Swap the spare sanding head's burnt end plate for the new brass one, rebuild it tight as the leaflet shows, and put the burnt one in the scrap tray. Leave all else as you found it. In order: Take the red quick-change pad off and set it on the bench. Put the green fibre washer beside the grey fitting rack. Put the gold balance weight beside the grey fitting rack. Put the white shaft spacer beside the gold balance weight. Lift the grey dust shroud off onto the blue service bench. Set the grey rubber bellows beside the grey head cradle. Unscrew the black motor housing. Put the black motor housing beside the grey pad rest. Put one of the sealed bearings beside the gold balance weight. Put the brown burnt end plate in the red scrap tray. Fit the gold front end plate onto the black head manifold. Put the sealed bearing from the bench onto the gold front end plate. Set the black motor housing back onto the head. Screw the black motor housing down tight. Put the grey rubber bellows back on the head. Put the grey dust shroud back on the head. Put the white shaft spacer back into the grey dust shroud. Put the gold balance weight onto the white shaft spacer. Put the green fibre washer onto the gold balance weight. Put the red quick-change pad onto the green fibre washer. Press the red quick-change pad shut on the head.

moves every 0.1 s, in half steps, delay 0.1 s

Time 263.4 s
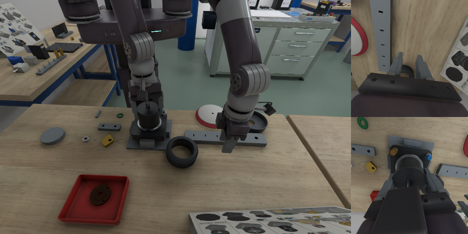C543 R477597359501600500598499520077e454478384 L541602329500600500494500400036e524505383

R500500503501606502500
R500500503501606502500
R500500503501606502500
R500500503501604502500
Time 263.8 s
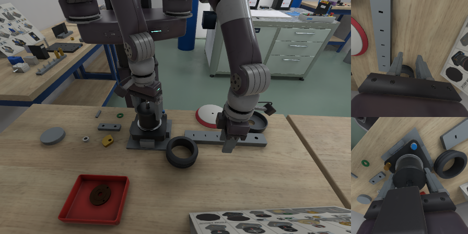C543 R477597359501600499584499446077e454478384 L541602329500600500494500400036e524505383

R500500503501604502500
R500500503501604502500
R500502503503606500500
R500500503502606499500
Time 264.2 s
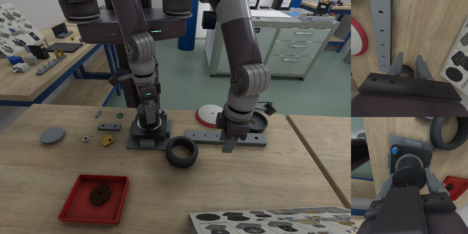C543 R477597359500600499524499403077e454478384 L541602329500600500494500400036e524505383

R500500503502606499500
R500500503502606499500
R500500503502598499500
R500500503502560499500
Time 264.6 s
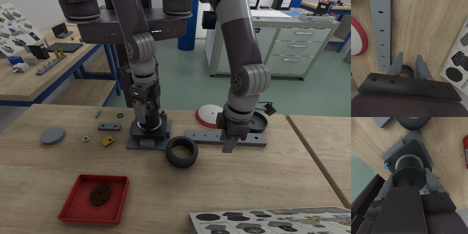C543 R477597359499600499448499415077e454478384 L541603329500600500494500400036e524505383

R500500503502522499500
hold
hold
hold
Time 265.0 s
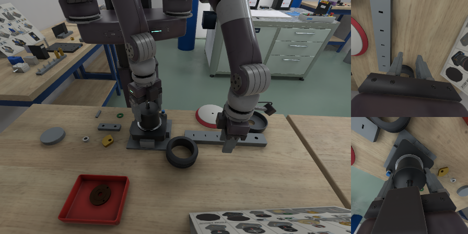C543 R477597359499600500427499432077e454478384 L541602329500600500494500400036e524505383

R500500503502536499500
R500500503502572499500
R500500503502586499500
R500502503500588497500
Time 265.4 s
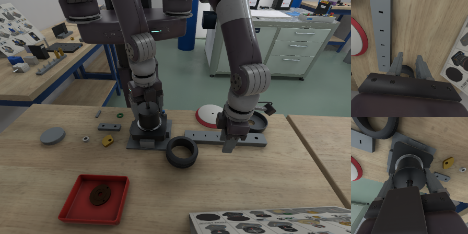C543 R477597359499600500408499460077e454478384 L541602329500600500494500400036e524505383

R500500503500588497500
R500500503499588498500
R501500502499588498500
R501500502499588498500
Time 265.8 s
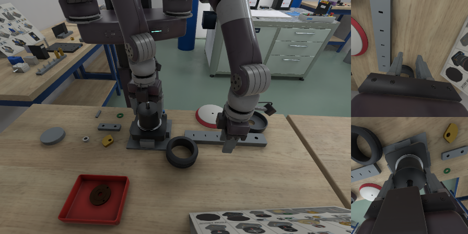C543 R477597359499600501403499524077e454478384 L541603329500600500494500400036e524505383

R500500500499588498500
R500500500499588498500
R501500502499588498500
R501500502499588498500
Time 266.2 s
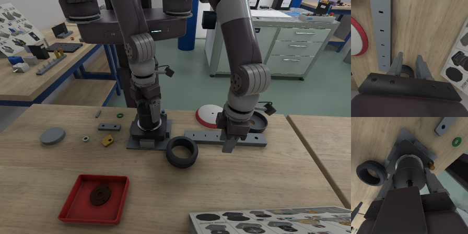C543 R477597359500600501438499578077e454478384 L541602329500600500494500400036e524505383

R501500502499588498500
R500500500499588498500
R500500500499588498500
R500500500497580500500
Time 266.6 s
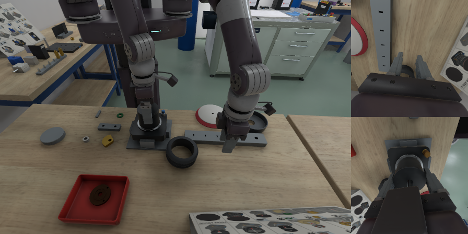C543 R477597359500600501499499600077e454478384 L541602329500600500494500400036e524505383

R500500500497550500500
hold
hold
R500500500498500501500
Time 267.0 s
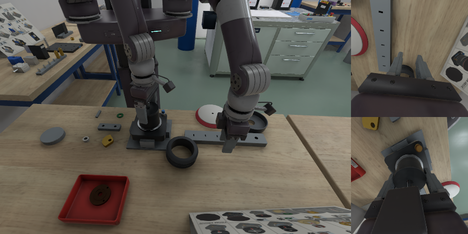C543 R477597359500600501529499596077e454478384 L541602329500600500494500400036e524505383

hold
hold
R498500501
R500498503497498500514
R500498503497498500508
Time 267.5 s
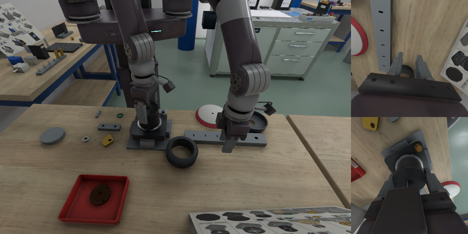C543 R477597359500600501530499596077e454478383 L541602329500600500494500400036e524505383

hold
R497498502500500500500
hold
hold
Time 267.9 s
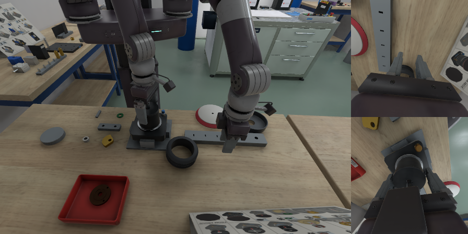C543 R477597359501600500529500596085e454478384 L541602329500600500494500400036e524505383

hold
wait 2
R498498501500462500500
R498498501500426500500
R497498500500412500500
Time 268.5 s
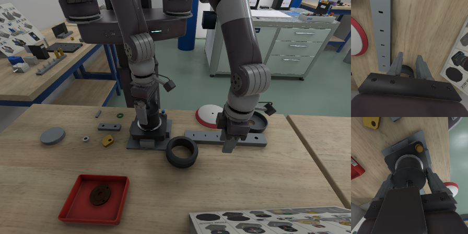C543 R477597359500600500519500598085e454478384 L541602329500600500494500400036e524505383

R497498500500410500500
R498498501500410500500
R500498503500410500500
R500500503500410500500
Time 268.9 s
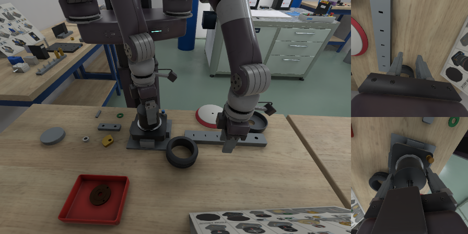C543 R477597359500600500455500589085e454478384 L541603329500600500494500400036e524505383

R498500501500408500500
R498498501500410500500
R500498503500410500500
R500498503500410500500
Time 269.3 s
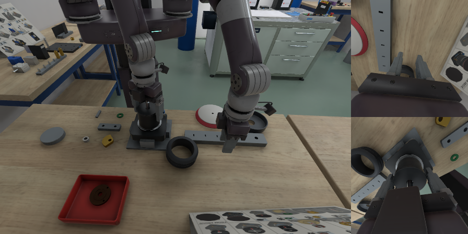C543 R477597359500600500409500541085e454478384 L541602329500600500494500400036e524505383

R498500501500410500500
R498500501500410500500
R498500501500410500500
R497498502500410500500
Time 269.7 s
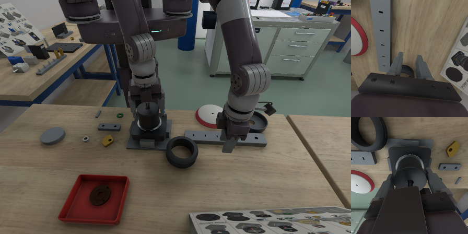C543 R477597359500600500403500476085e455478384 L541602329500600500494500400036e524505383

R497498502500410500500
R498498501500410500500
R498498501500410500500
R498498501500408500500
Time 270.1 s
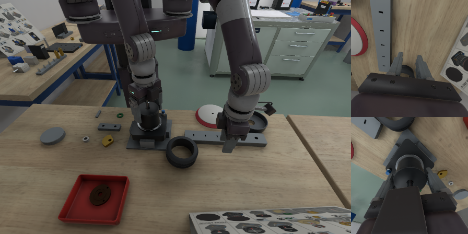C543 R477597359500600500439500421085e455478384 L541602329500600500494500400036e524505383

R498498501500410500500
R497498502500410500500
R497498502500410500500
R498500501500410500500
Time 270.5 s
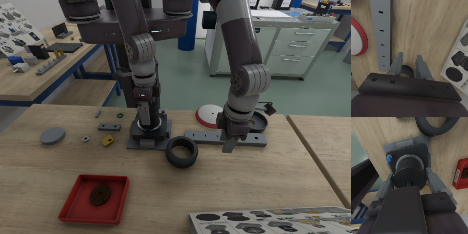C543 R477597359500600500501500400085e455478384 L541603329500600500494500400036e524505383

R498500501500410500500
R500498503500410500500
R500498503499416498500
R500498503499446498500
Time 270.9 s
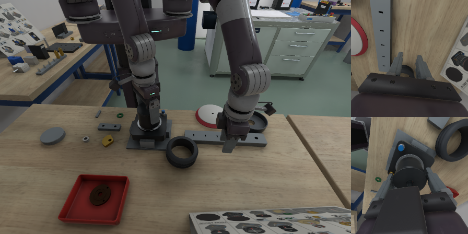C543 R477597359499600500563500422085e455478384 L541603329500600500494500400036e524505383

R497498502500480500500
hold
R498498501500500500460
R498500501500500500460
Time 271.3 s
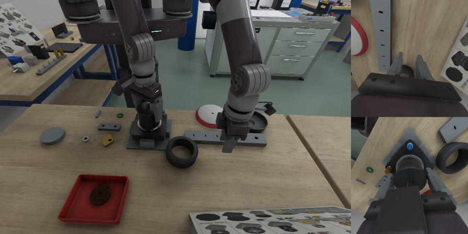C543 R477597359500600500580500440085e455478384 L541602329500600500494500400036e524505383

R498500501500500500460e490510513
R497500502500502500490
R497500502500502500490
R498500501500500500490
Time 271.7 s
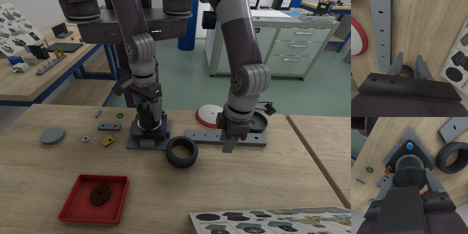C543 R477597359500600500580500440077e454479384 L541602329500600500494500400036e524505383

hold
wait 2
Re495504506
hold
hold
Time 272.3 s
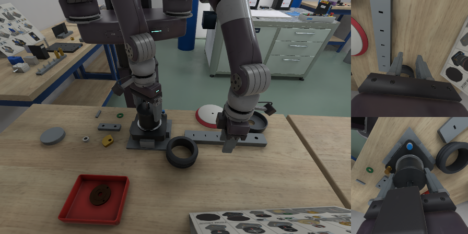C543 R477597359500600500580500440077e454479385 L541602329500600500494500400036e524505383

hold
R497498502500528500500
R497498502500554500500
R497498502500564500500
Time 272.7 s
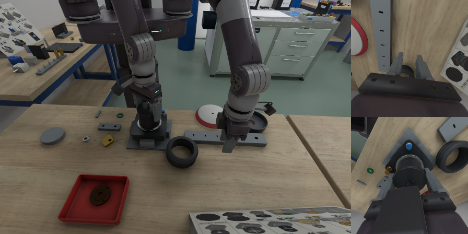C543 R477597359500600500575500434077e454479385 L541603329500600500494500400036e524505383

R497498502500566500500
R497498502500566500500
R497498502500566500500
R497498502500566500500
